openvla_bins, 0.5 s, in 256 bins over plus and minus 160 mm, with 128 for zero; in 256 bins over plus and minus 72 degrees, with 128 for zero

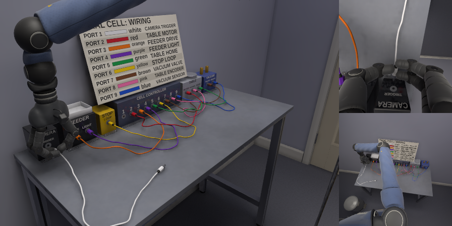R -348 124 831, 0 91 42, -68 31 -66, 1, tips 0 -13 159, 15 8 159, -15 12 160. Camera 505, 0 -91 -41

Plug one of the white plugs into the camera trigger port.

119 125 135 128 128 128 0 128 128 128 128 128 128 128 128 128
